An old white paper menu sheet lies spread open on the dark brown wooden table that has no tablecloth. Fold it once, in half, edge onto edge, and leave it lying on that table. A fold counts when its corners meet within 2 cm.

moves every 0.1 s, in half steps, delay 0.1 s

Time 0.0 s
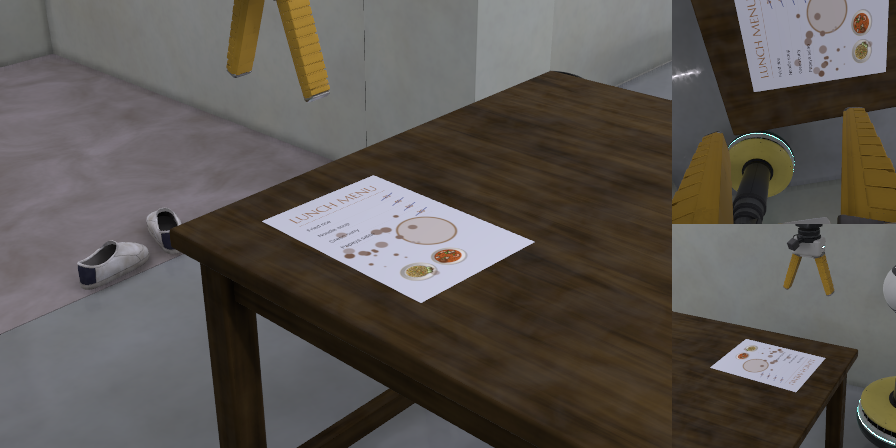C527 R482598533500600500570500428111e390484506

hold
R508504501
R521510503
R538520504500502500500
R553530507
R567542508500502500500
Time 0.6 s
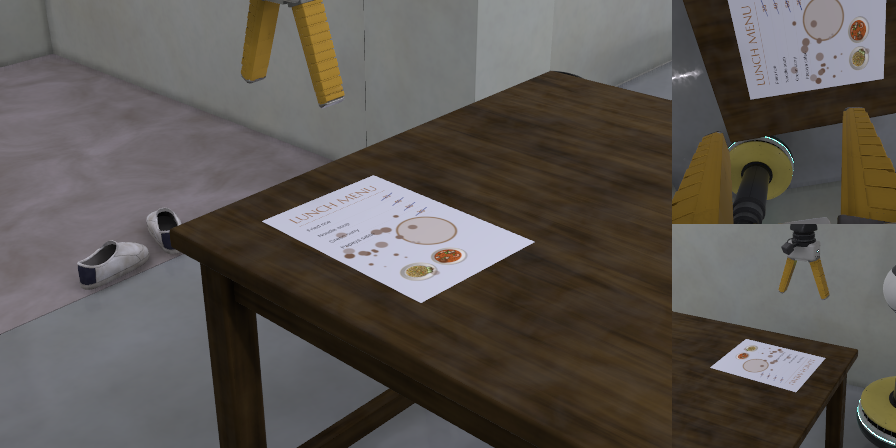C527 R488601534500600500569500428111e394487507

R576556509
R575568507502502499500
R567572508500502497500
R562576507500502497500
R558582509
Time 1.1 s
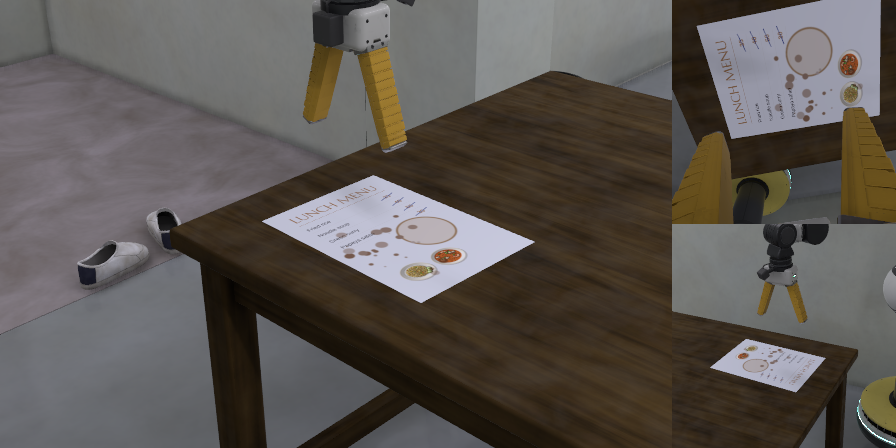C527 R507617536500600500568500426111e411504510

R548580506500502500500
R536572506
R524556503
R517538501500500497500
R508522501
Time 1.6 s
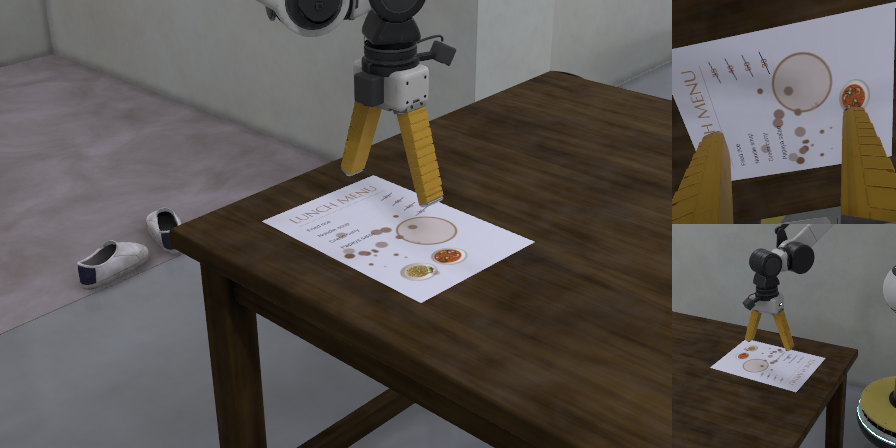C527 R517636537499600500567500426111e422523513

R503508500
hold
hold
R500502500
R500514500
R500528500
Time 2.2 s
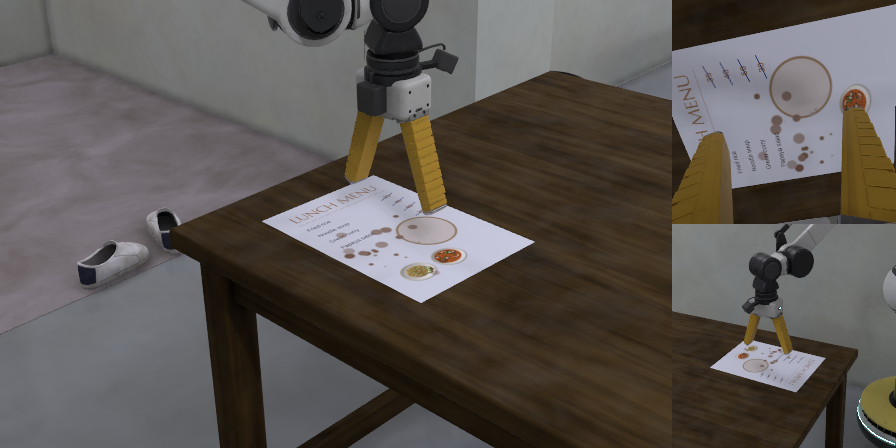C527 R517638537500600500567500426111e423525513

R498542501
R497548500
R499542498
R500530500
R500520500
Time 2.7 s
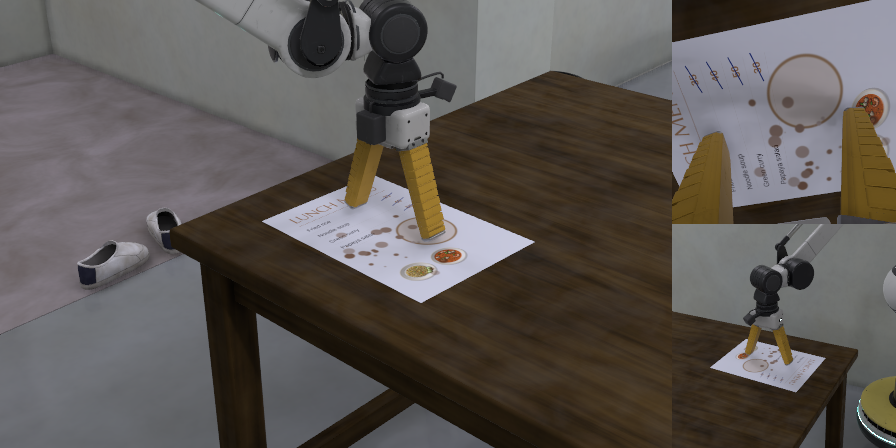C527 R517648537500600500567500426111e426531513

R500512500
R500506500
hold
hold
R500506500500500500490
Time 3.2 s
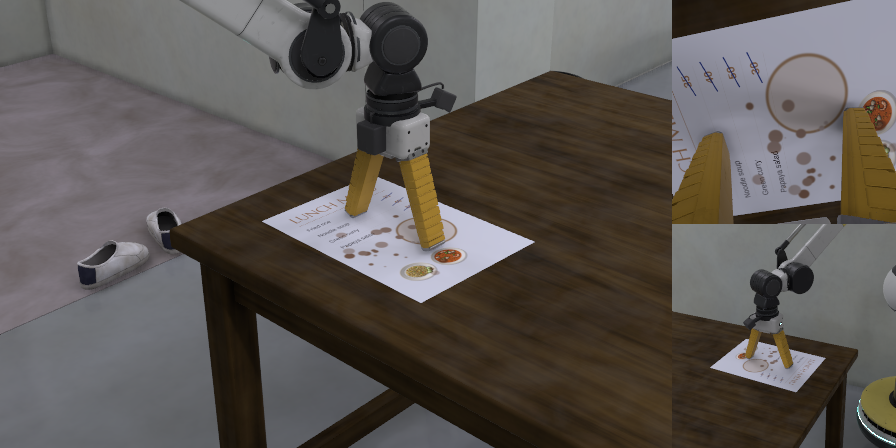C527 R517650537500600500567500426111e426533514

R500506500500500500490
R500504500500500500490
hold
R500502500500500500490
R503504500500500500490
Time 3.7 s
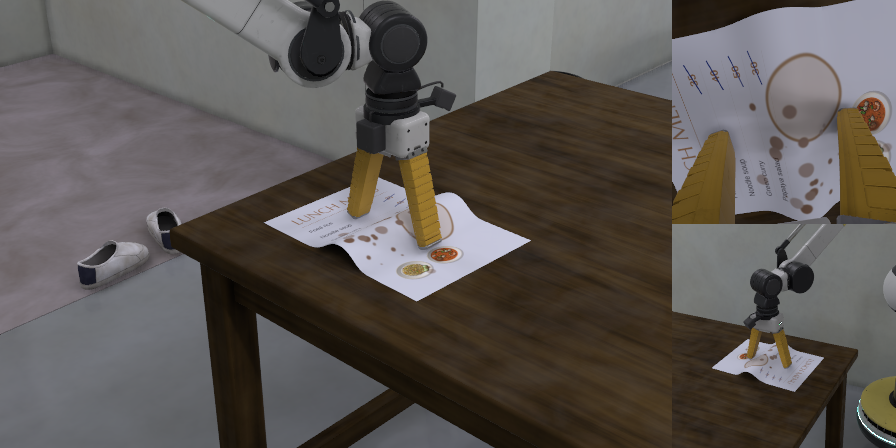C527 R517650537500600500567500426102e426533514

R503504500500500500490
R500504500500500500490
R500504500500500500490
R500504500500500500490
R500504500500500500490
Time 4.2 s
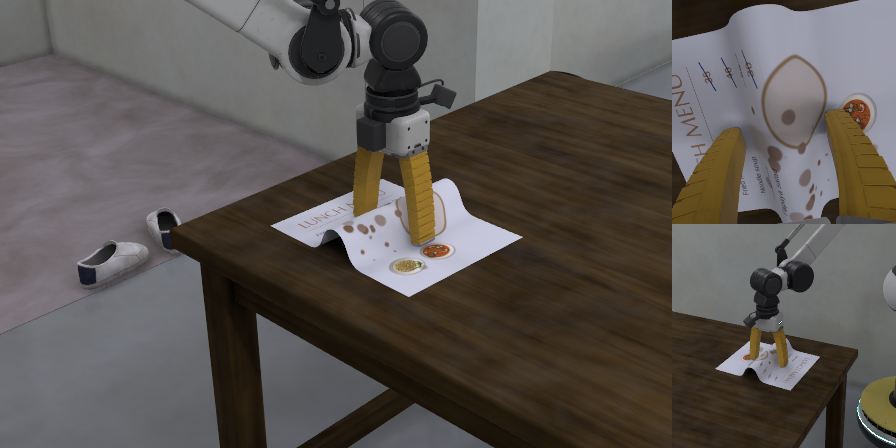C527 R517649537500600500567500426079e426532514

R501504502500500500490
R501504502500500500490
R500506500500500500490
R500506500500500500490
R502506499500500500490
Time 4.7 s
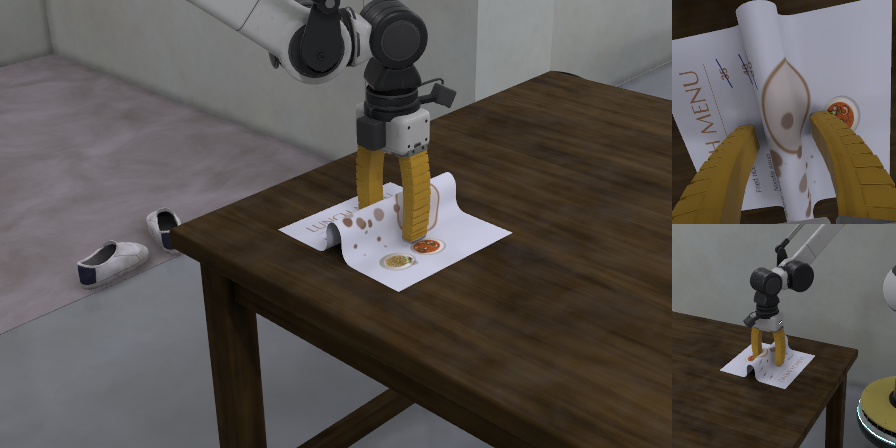C527 R517649537500600500567500426055e426532514

hold
hold
hold
R500494500500500500490
R500488500500500500490
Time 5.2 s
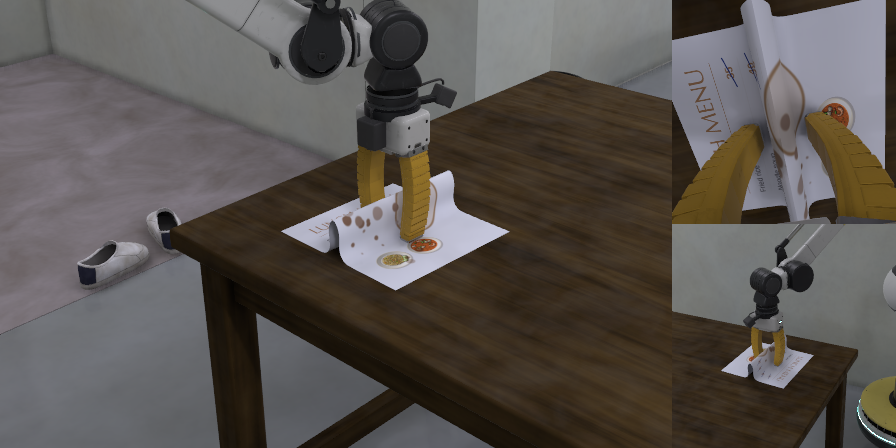C527 R517649537500600500567500426042e426532514

R500484500500500500490
R500482500500500500490
R500482500500500500490
R500482500
R500480500
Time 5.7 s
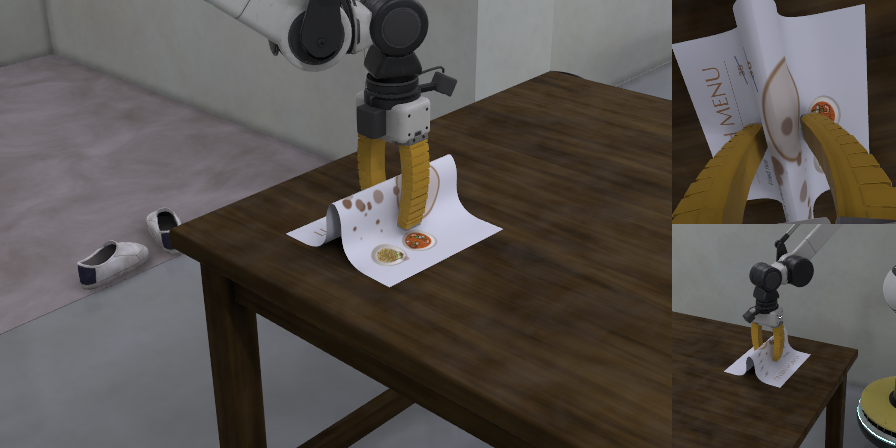C527 R517644537500600500567500426033e425529513

R500476500499500498490
R500464500496500495490
R498454501491500492490
R498448501484500487490
R498450501481500484491
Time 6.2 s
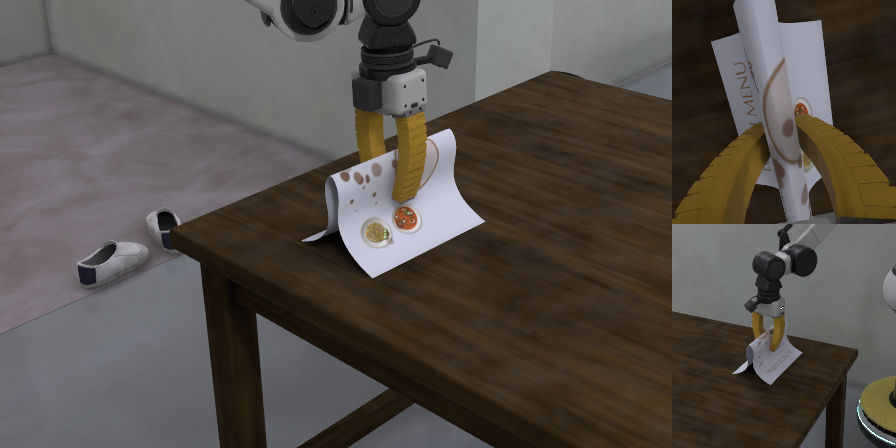C527 R517635537504600496567494426019e422523514

R500458500480500483491
R500466500479500481495
R500474500476500478500
R500480500475500477500
R500488500475500477500
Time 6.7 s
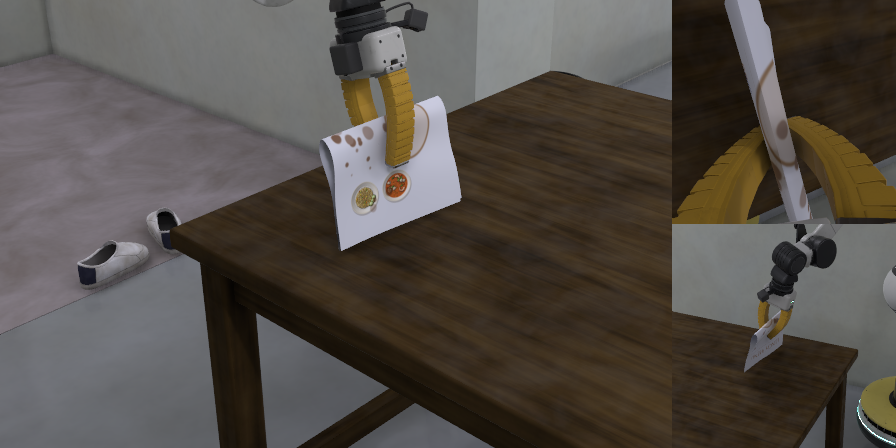C527 R517625537521595477564469430001e415513519

R503496500472500477500
R503502500472500477500
R502508499471500475500
R500514497472500477500
R502520499473502475500
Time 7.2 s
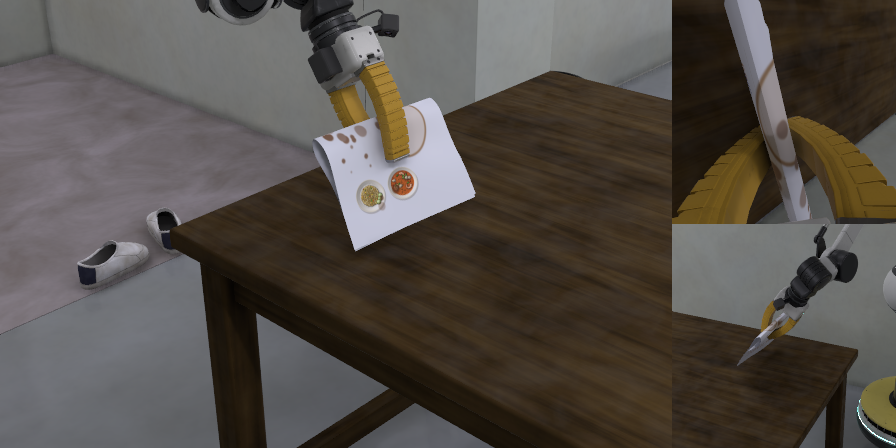C527 R517625537541580455554440441001e412514526

R503530497473502475500
R503540497473500478500
R503550497478500484500
R503558497487500488500
R503552497
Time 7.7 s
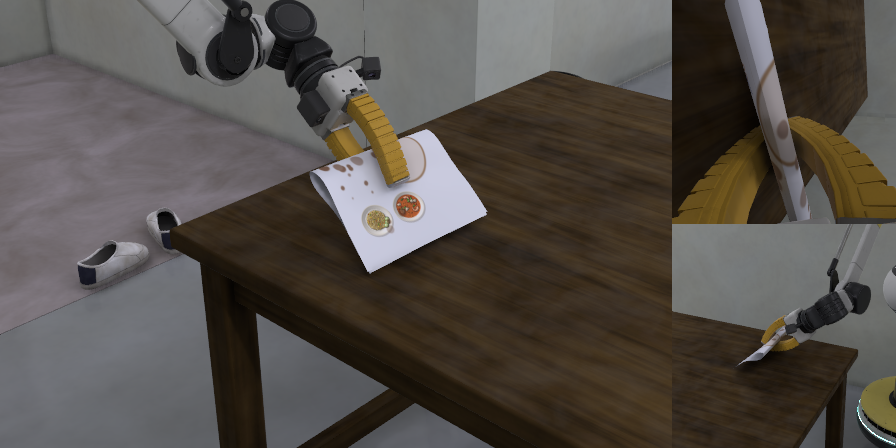C527 R518636536554559440540420456001e415527535

R503536497
R502518499
R499506498498500501500
hold
R500500500
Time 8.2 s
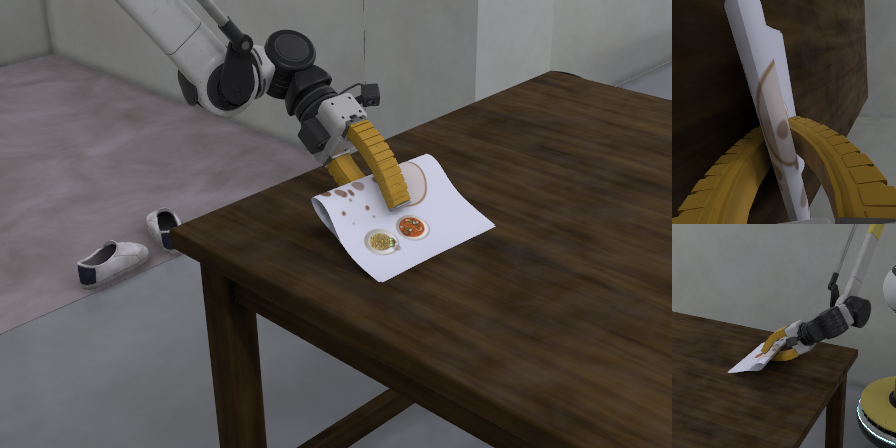C527 R518642536555557439538418458001e417535537

R500498500500500500540
R500492500500500500540
R498486501500500500540
R498482501500500500540
R498480504500500500540
R495478507503500500540
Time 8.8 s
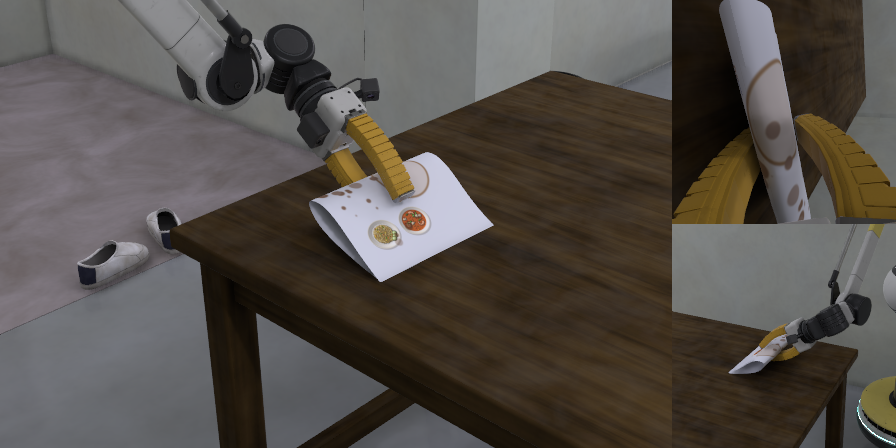C527 R518640536555557439539418458038e417533537

R492478509504500502540
R485482516505502503540
R478490524508502506540
R474494531514504507540
R472498532518506506522
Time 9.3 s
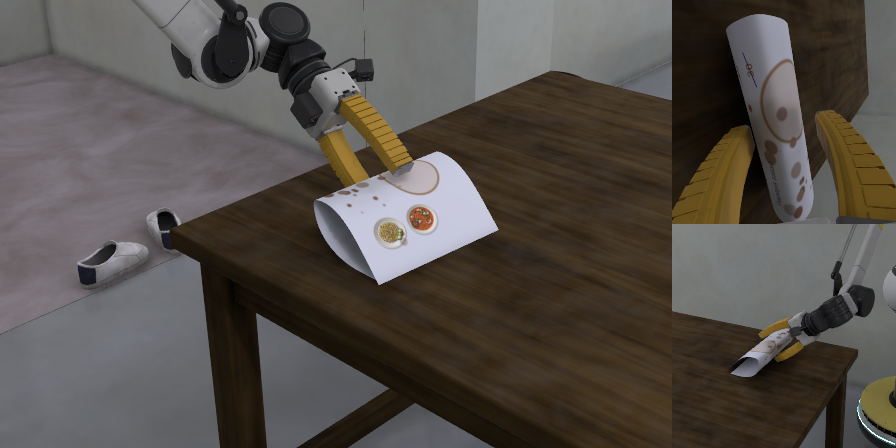C527 R515635540553561441540421454080e414527537

R475498527522510505500
R483498520524514503500
R488500513524516500500
R491500511523518499504
R492498509523520496500
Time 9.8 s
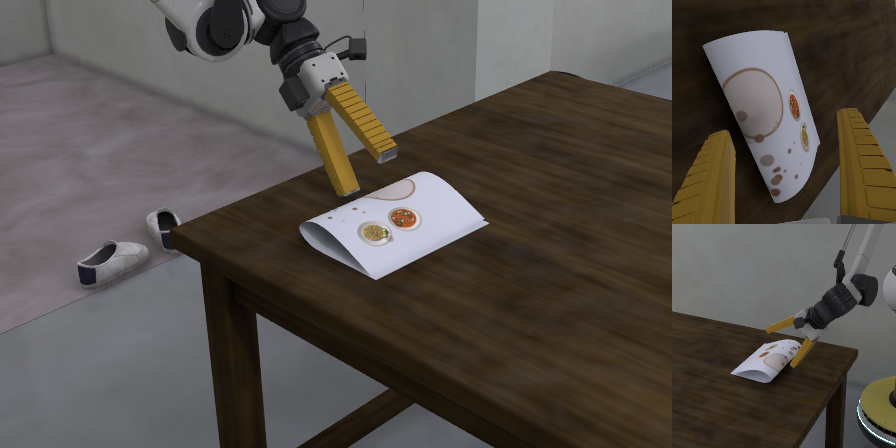C527 R509634546545573449537433436102e411521536

R494498508523522496500
R494500508523524496500
R495500507523526496504
R495500504523526496500
R495500504523526496500
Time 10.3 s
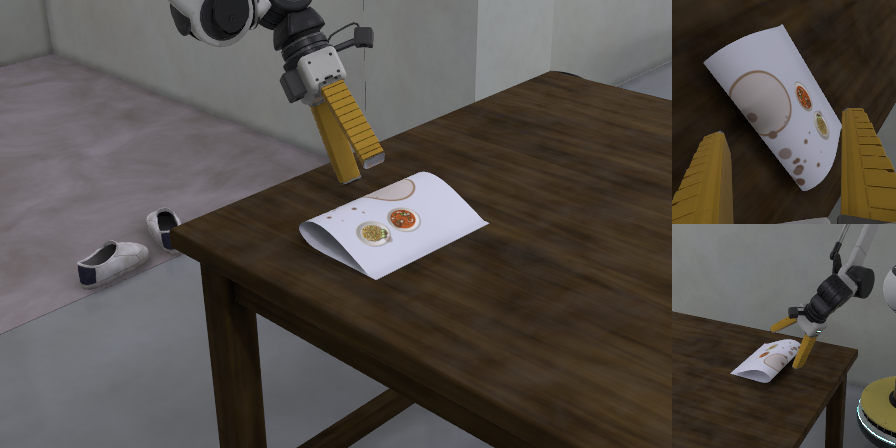C527 R508634548538581456519447418110e411518533

R495500504523528496500
R495500504524530498500
R497500503524530498500
R498502504523528499500
R498502504524530500500
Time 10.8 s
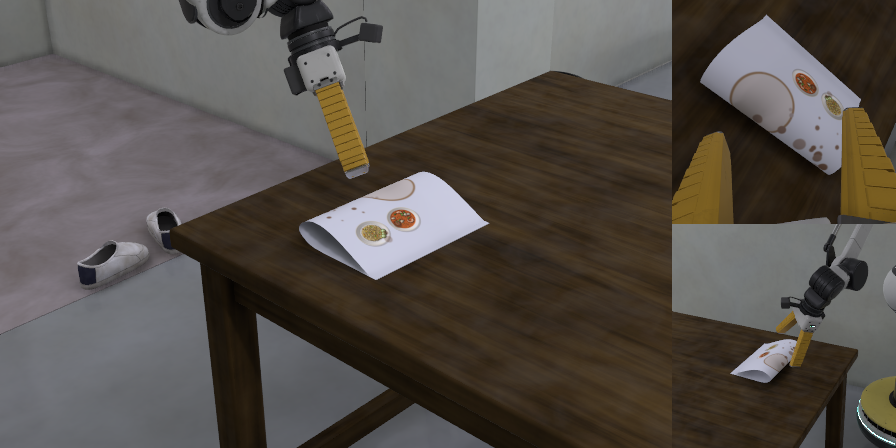C527 R507634549531589465494465406110e411515530

R497502503524532503500
R496502501522532505500
R497502503520530504500
R500502503521532506500
R498502504521532506500
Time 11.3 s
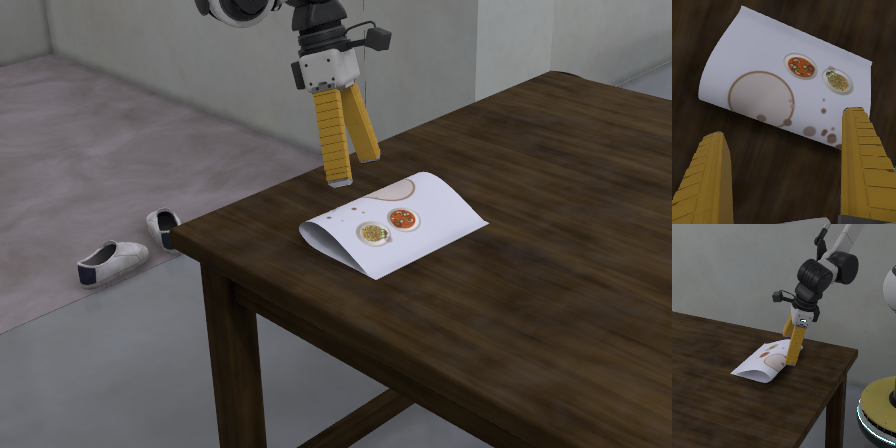C527 R506635550520595476468484407110e413514526

R497502503519532507500
R498502501518532508500
R498504501519532510500
R498504501519532510500
R498502501516530510500
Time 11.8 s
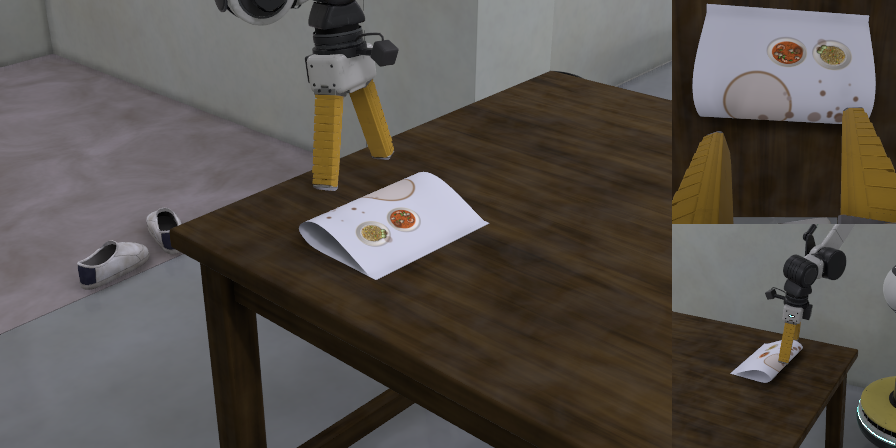C527 R505635551508599489442496419110e415516522

R498502501515526508500
R500504500511520506500
R500502500507512505500
R500500500503506503500
R500500500
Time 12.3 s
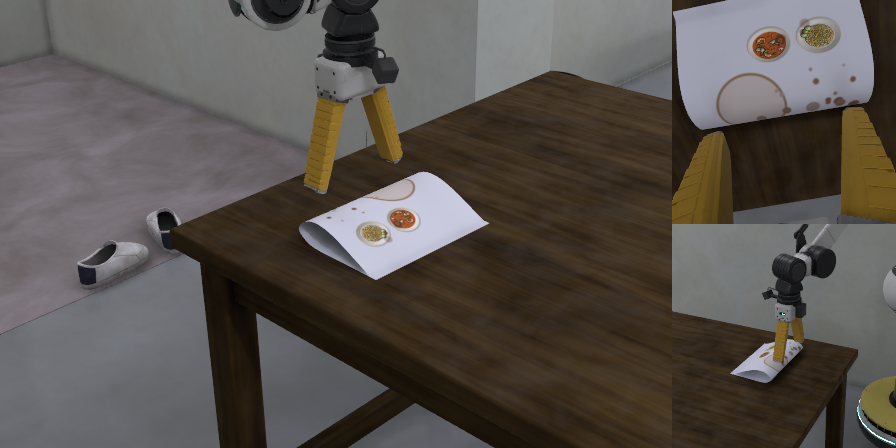C527 R505636551500600499426500432110e417518519

hold
hold
R506512492
R511524485
R510536487
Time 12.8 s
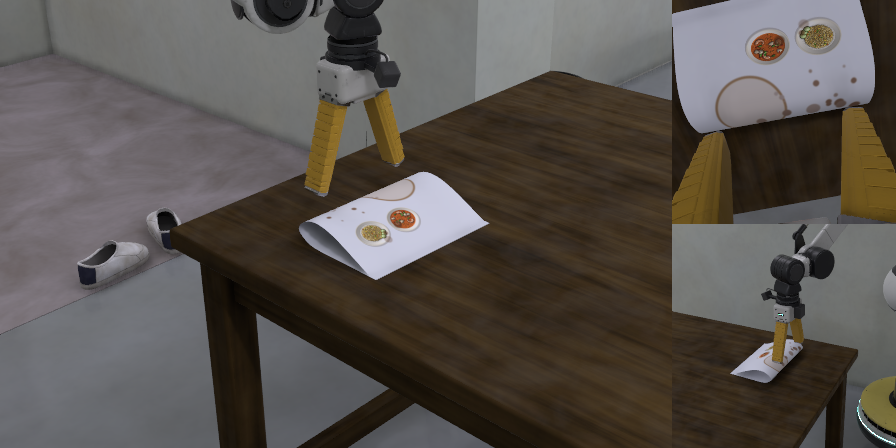C527 R506637550500600500426500433110e418518519

R503540495
R500538500
R500534500
R500528500
R500524500
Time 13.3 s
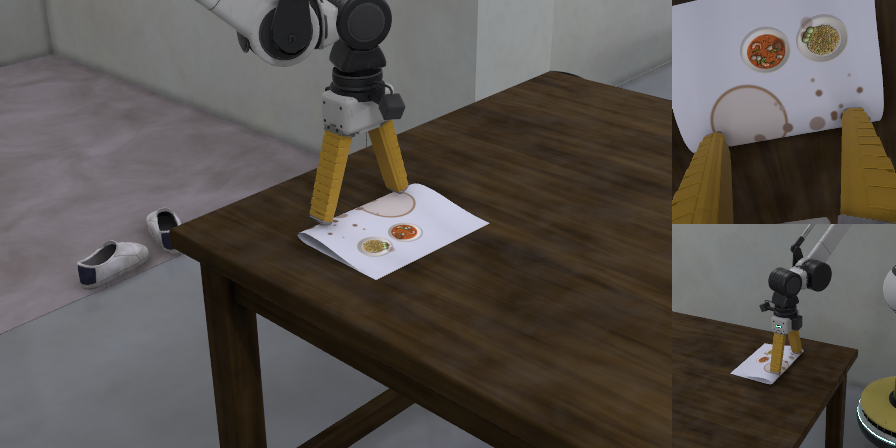C527 R507647549500600500426500433110e421525519

R500518500
R500514500
R500508500
hold
hold
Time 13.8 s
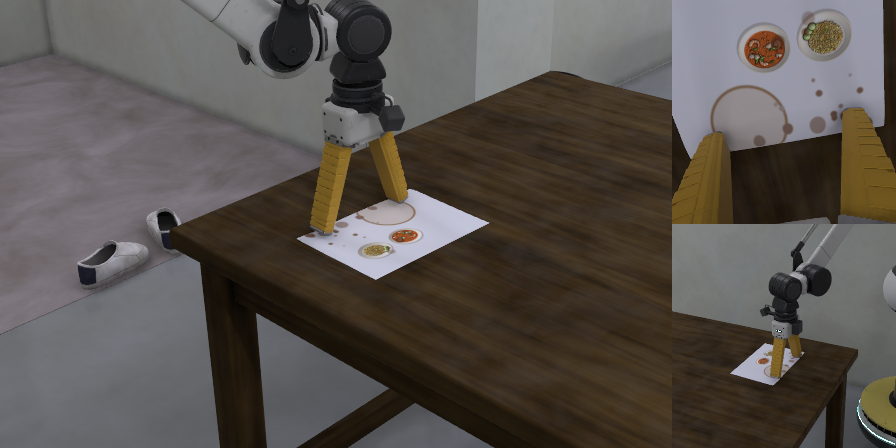C527 R507650549500600500426500433110e422527520

hold
R500494500
R500476500
R500452500
R497434500
R489422496
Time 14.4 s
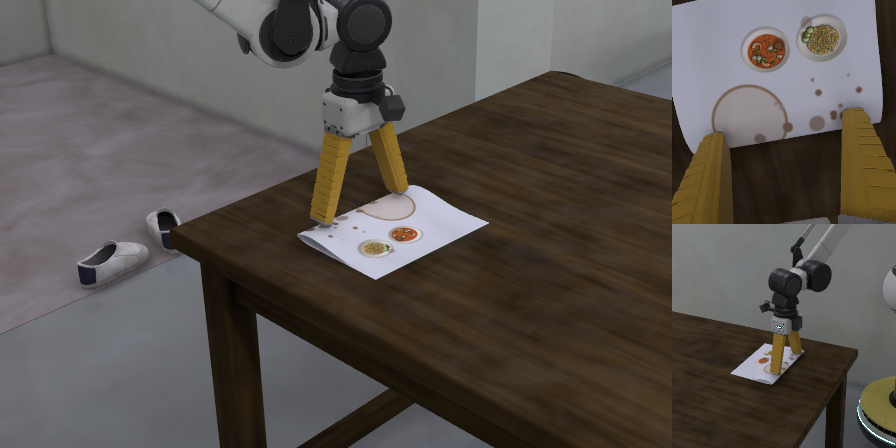C527 R507645549500600500426500433110e421524519

R478416493
R467418489
R463430487
R467448489
R477466491
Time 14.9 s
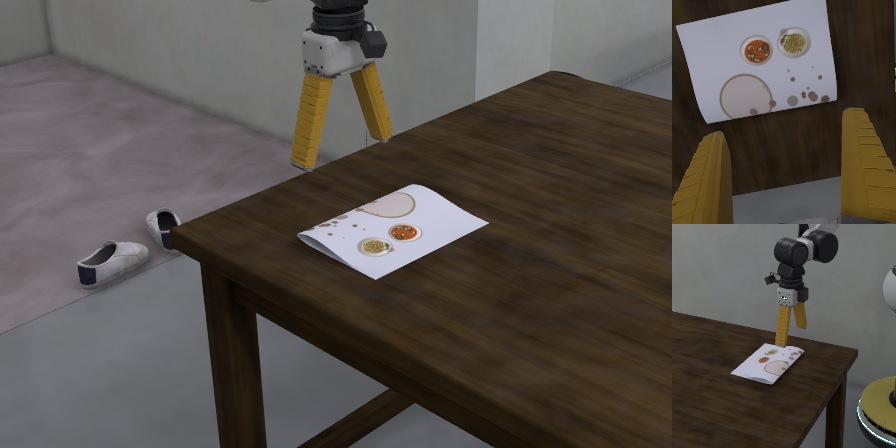C527 R501625547500600500426500433110e412507516

R489486496
R496496498
hold
hold
hold
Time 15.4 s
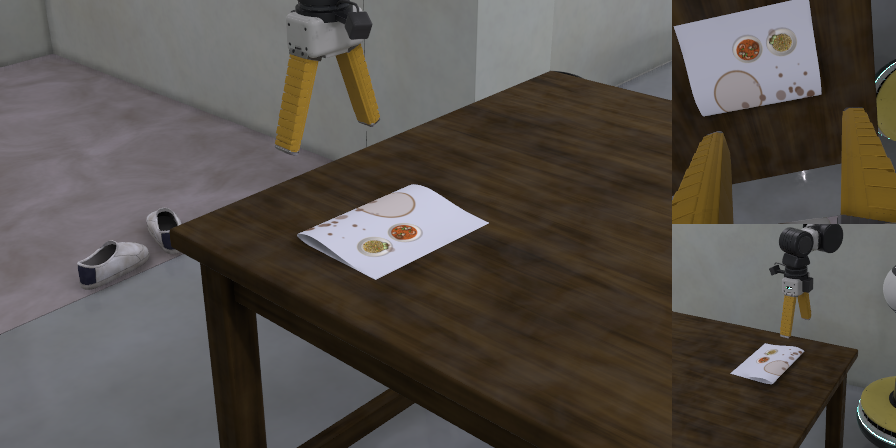C527 R497620545500600500426500433110e408503515

hold
hold
hold
hold
hold
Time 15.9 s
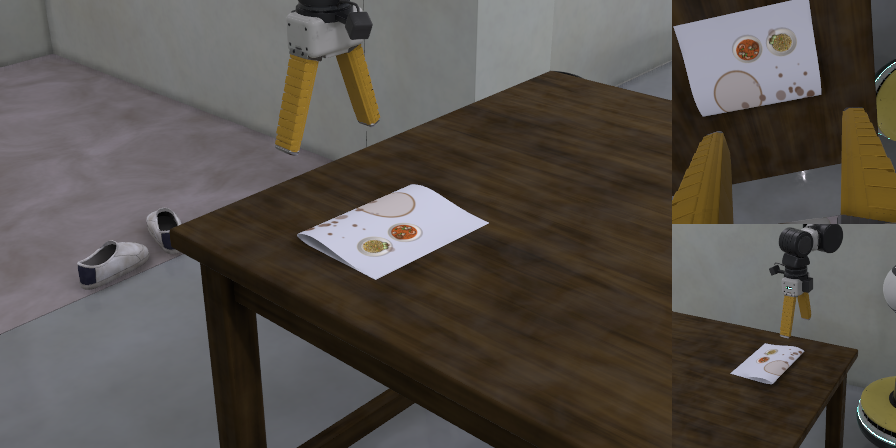C527 R497620545500600500426500433110e408503515

done
